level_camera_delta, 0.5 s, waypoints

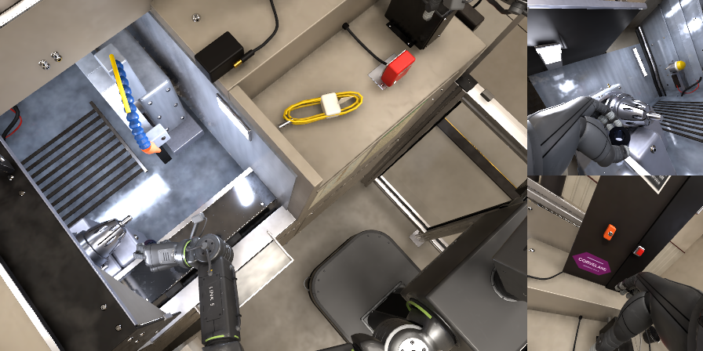R 243 573 455, -20 97 11, -27 -17 95, 81, tips 13 -10 103, 18 89 104, 3 89 105, -11 90 102, -24 88 86. L -286 1047 84, -50 84 21, 86 44 27, 27, tips 12 -17 104, 19 -57 105, 4 -57 104, -9 -35 47, -18 -35 43. Camera 1317, -1 97 24, 100 1 0

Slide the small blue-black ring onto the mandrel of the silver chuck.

R500500500 L490497550437528521485t503469489i498515495m500514494r500500500l500500500
